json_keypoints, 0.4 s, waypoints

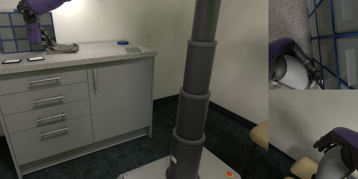R 661 76 1328, 0 0 -100, 100 0 0, 168, tips 26 -19 216, 37 182 218, 7 183 219, -22 184 213, -49 181 180. L -558 1102 1001, 68 61 -42, 53 -1 85, 0, tips 25 -71 217, 30 -95 221, 12 -79 110, -18 -75 98, -39 -73 89. Camera -663 -636 1231, 43 82 -39, 89 -46 0
{"right": {"points": [660.8, 76.1, 1447.7, 566.8, 76.3, 1327.7, 754.8, 76.1, 1327.7], "thumb": [26.2, -18.5, 216.2], "index": [36.8, 182.4, 218.3], "middle": [7.0, 183.1, 219.3], "ring": [-21.9, 183.8, 212.8], "little": [-49.1, 180.7, 180.0]}, "left": {"points": [-639.1, 1029.7, 1051.0, -552.5, 1102.3, 1009.4, -563.2, 1102.6, 992.4], "thumb": [25.0, -70.9, 217.2], "index": [29.6, -95.1, 221.3], "middle": [11.5, -78.7, 109.5], "ring": [-17.9, -75.1, 98.0], "little": [-38.8, -73.2, 89.0]}}

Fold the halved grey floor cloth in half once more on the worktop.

{"right": {"points": [660.8, 76.1, 1447.7, 566.8, 76.4, 1327.7, 754.8, 76.0, 1327.7], "thumb": [26.1, -18.5, 216.2], "middle": [6.9, 183.1, 219.3]}, "left": {"points": [-639.4, 1029.9, 1051.2, -552.8, 1102.6, 1009.8, -563.7, 1102.8, 992.5], "thumb": [30.3, -104.8, 203.3], "index": [35.5, -53.9, 203.6], "middle": [11.5, -78.0, 110.1], "ring": [-17.4, -75.0, 97.7], "little": [-37.7, -73.1, 89.1]}}
